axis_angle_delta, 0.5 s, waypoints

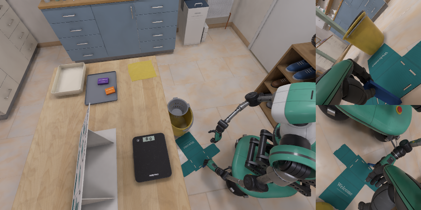R 488 -8 369, 56 -7 -83, -74 41 -53, 50, tips 15 14 124, 21 79 126, 4 79 126, -12 80 122, -27 82 110. L 412 159 122, 36 -3 -93, -79 52 -32, 9, tips 15 -34 124, 21 -57 126, 4 -58 126, -13 -50 122, -27 -53 109. Base. Camera 638 661 1657, 27 -48 -83, -88 -47 -2

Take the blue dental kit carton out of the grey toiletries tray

right position: 0.0 0.0 0.0; thumb: 0.0 0.0 0.0; index: 0.0 0.0 0.0; ring: 0.0 0.0 0.0; little: 0.0 -0.1 0.0
left position: 1.0 -0.5 -0.1; rotation: 0.13 0.72 0.68 0.9; gripper: 0.0; thumb: 0.1 -0.5 -0.1; index: 0.0 0.5 -0.2; middle: 0.0 0.5 -0.2; ring: 0.0 -0.1 0.0; little: 0.0 -0.1 0.0
base: 0.0 0.0 0.0
